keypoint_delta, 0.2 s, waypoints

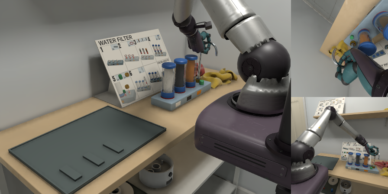R 296 251 1225, 69 7 72, -1 100 -9, 0, tips 17 35 106, 19 54 109, 6 45 62, -10 43 56, -22 42 51. Base. Camera 484, 0 39 92, 100 0 0

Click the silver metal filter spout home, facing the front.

R496501500505504494505495494t500516491i504481485m500500501r500499500l501499500 B500500500
